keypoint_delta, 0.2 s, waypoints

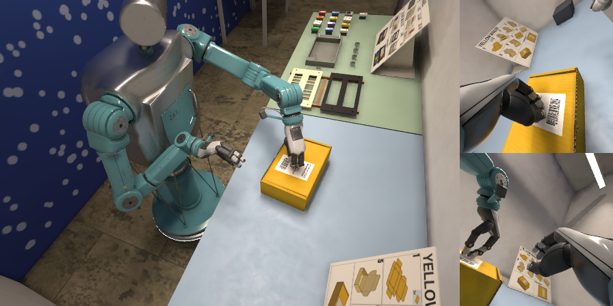R -50 663 531, 76 42 -49, 26 -89 -36, 23, tips 15 39 124, 21 82 128, 5 72 126. L 133 713 565, -1 100 3, -24 -3 97, 7, tips 15 -36 124, 21 -58 125, 4 -58 126. Base. Camera 1590, -8 75 65, 99 11 0

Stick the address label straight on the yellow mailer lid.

R500500500t500500500i500500500m500499500 L512499484502499494500499503t500500500i500500500m500501499
